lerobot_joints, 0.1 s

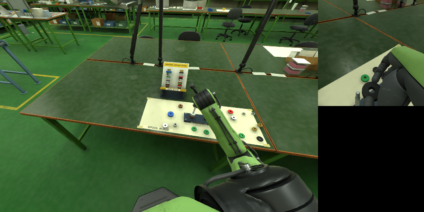R joints 11 36 123 -109 97, 486 -392 170, 44 3 -90, 6 -100 0, 16, tips 17 24 107, 17 67 108, 7 44 63, -10 43 56. Torso joints 649. Base. Head -18 48. Camera 125 -25 663, 64 -21 -74, -31 -95 0
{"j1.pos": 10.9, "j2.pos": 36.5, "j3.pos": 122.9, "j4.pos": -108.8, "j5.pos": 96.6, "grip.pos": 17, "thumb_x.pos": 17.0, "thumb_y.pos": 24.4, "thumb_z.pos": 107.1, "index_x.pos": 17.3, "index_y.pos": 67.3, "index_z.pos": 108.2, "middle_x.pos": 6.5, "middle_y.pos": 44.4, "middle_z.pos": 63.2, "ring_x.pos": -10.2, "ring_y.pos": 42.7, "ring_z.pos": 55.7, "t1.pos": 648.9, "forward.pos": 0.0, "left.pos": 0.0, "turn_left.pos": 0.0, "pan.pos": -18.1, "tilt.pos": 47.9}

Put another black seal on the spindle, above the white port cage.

{"j1.pos": 12.0, "j2.pos": 35.4, "j3.pos": 120.6, "j4.pos": -105.9, "j5.pos": 93.8, "grip.pos": 1, "thumb_x.pos": 17.6, "thumb_y.pos": 34.0, "thumb_z.pos": 103.4, "index_x.pos": 19.3, "index_y.pos": 57.4, "index_z.pos": 104.4, "middle_x.pos": 6.5, "middle_y.pos": 44.4, "middle_z.pos": 63.1, "ring_x.pos": -10.2, "ring_y.pos": 42.2, "ring_z.pos": 56.4, "t1.pos": 648.9, "forward.pos": 0.0, "left.pos": 0.0, "turn_left.pos": 0.0, "pan.pos": -18.0, "tilt.pos": 47.8}
